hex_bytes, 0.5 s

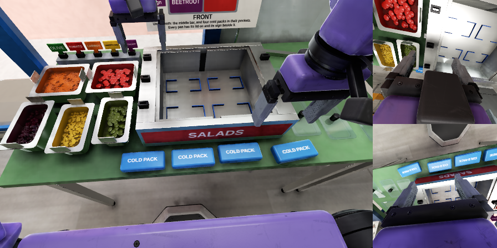R 188 272 189, 0 100 0, -100 0 -7, 94. L -115 284 429, 0 100 0, 100 0 7, 94. Base. Head -4 58. Camera 1297, 0 85 53, 100 0 0

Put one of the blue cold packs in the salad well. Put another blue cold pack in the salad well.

7FC80AA178008008000008037F6A1D800800800000800800800800800
